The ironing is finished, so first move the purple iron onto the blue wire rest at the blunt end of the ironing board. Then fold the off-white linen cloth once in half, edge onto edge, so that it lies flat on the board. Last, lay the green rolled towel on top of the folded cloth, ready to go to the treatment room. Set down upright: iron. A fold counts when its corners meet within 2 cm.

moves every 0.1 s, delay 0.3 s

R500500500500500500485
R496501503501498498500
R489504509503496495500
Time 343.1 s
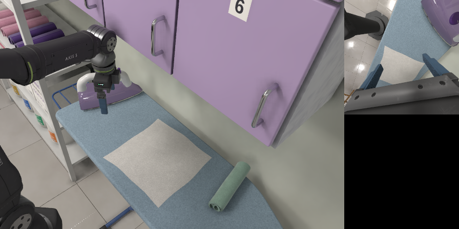C545 R455673437500600500505500600110

R478507516506492491500
R469509523509488486500
R463510529511485483500
R462510535512484481500
R467509542511485482500
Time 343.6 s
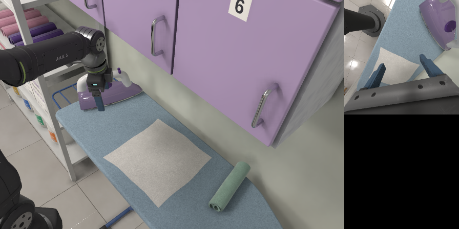C545 R450675441507600504498496600095

R475508550510486485500
R491506555507491490500
R504503556
R515501554
R520500551
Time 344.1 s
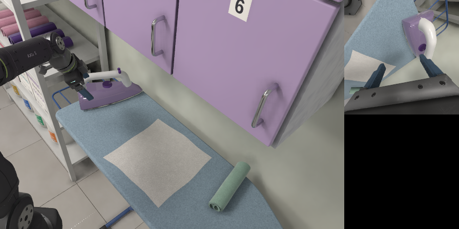C545 R432680463533590529467482593095

R518500541
R514500529
R508500516
R503500507
hold
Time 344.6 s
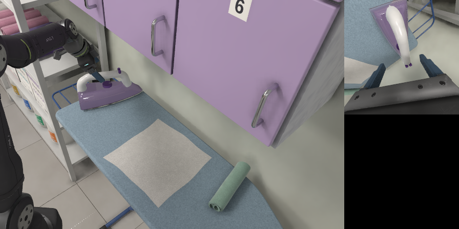C545 R439680487534589531466481592095

hold
R501501500
R502507502497499503500
R504514503494499507500
R505523505490500512500
R506529506487500515500
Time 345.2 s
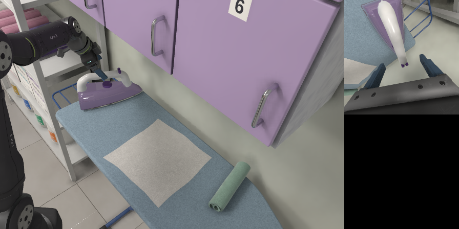C545 R441680490535588532465481592095

R504531506484500517500
R502526503485500517500
R501519501487500514500
R501512500492500509500
R500506500496500505500
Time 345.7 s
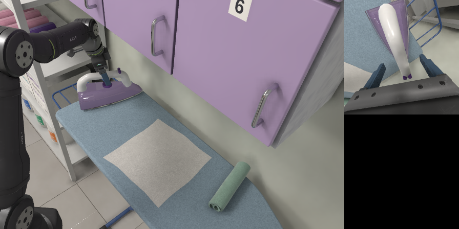C545 R443692492515598514468492594095

hold
hold
hold
R500500500500500500460
R500500500500500500460
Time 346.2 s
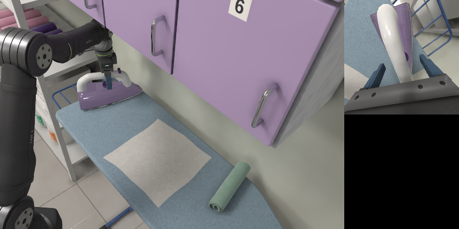C545 R443698493500600500468500595095

R500500500500500500460
hold
R500500500500500500460
R500500500500500500460
R500500500500500500460
R500500500500500500460
R500500500500500500460
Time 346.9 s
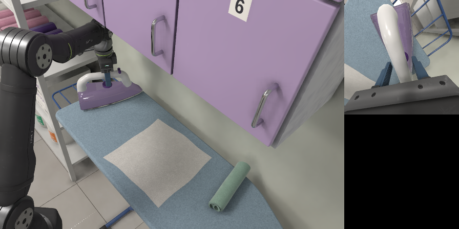C545 R443698493500600500468500595055

R500500500500500500466
hold
hold
R500496499
R498490499500500500500
R495484498
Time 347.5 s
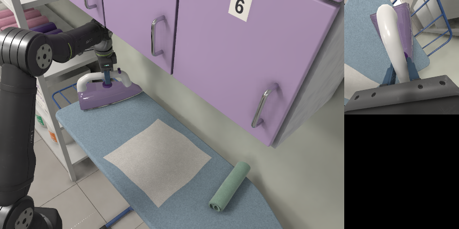C545 R443698493500600500468500595029

R491481498
R492482498
R495488498
hold
hold
hold
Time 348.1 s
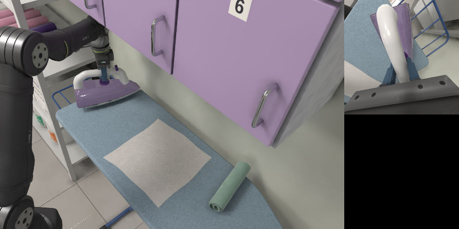C545 R440693492500600500468500595029

R492496505500497500500
R483496510500494500500
R471496516500489500500
R466495520500486500500
R461496522500485500500
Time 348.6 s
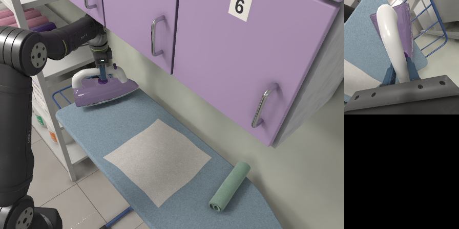C545 R439692492500600500467500594029

R460495522501485500500
R459495522501484500500
R464497521500485500500
R472506516500489500500
R484515509500495500500
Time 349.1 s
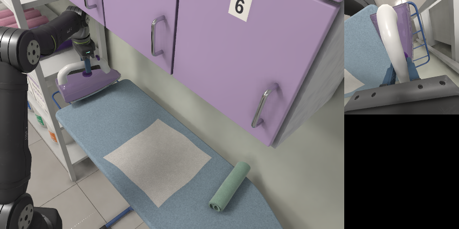C545 R419692503500600500443500582029

R493518503500498500500
R497516500
R500511499
R500507499
R500502499
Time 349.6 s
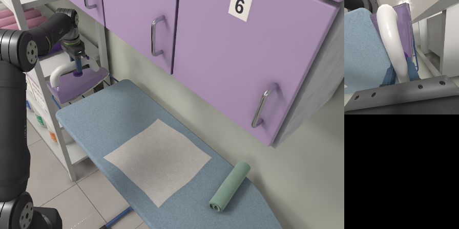C545 R409699509500600500432500573029

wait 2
R500501500500500500540
R500501500500500500540
R500501500500500500540
R500501499499500500540
R500501499499500500540
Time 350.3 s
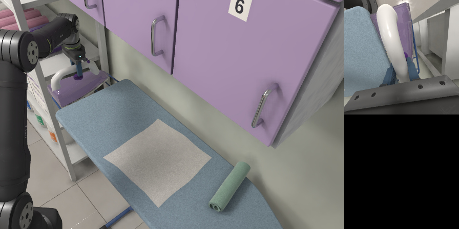C545 R409702509500600500432499574029

R500501500500500500540
R500501500500500500535
hold
R500499500501500499500
R500490499503500496500
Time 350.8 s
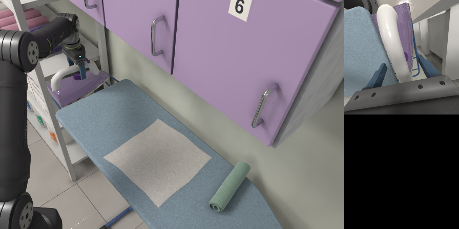C545 R409702509500600500432500574086

R499480498506500493500
R499467498511500488500
R502461495513500486500
R514468483510500489500
R529482470506500493500
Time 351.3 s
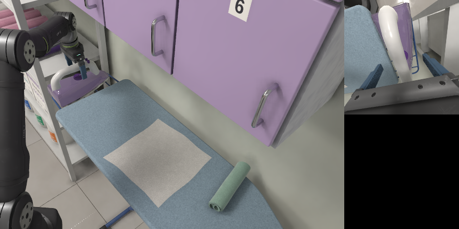C545 R408699508505600504432500574110

R538493463
R540498460
R540504459498500502500
R538508459497499503500
R539512459496499503500
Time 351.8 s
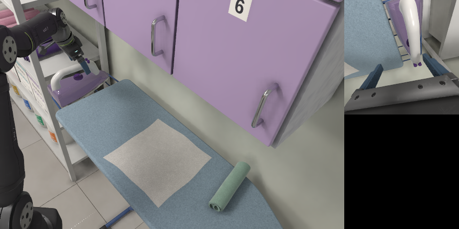C545 R418686498520596519432500573110

R539513459497499502500
R539513459497499503500
R540513458497499503500
R541513458496500503500
R540513460496499502500
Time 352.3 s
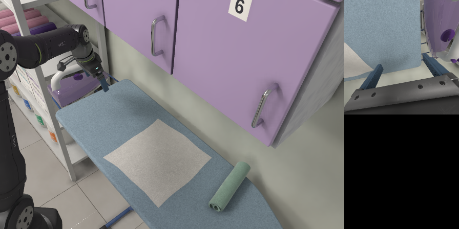C545 R439690477516597516431500572110

R539513462497499502500
R540513462497499503500
R540513461497500503500
R540513461496499503500
R537511461497499502500
